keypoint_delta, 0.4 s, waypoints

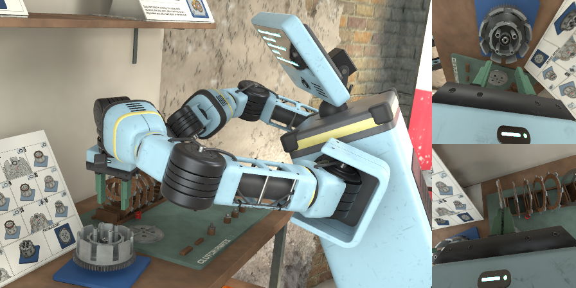R -185 433 1414, -65 71 27, 42 4 91, 2. L -195 444 1204, 1 99 14, -93 -4 36, 50. Base. Camera 602, 2 24 97, 100 -9 0

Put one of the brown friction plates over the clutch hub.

R555462504493498470488505462 L506483522520484558507495533 B500500500
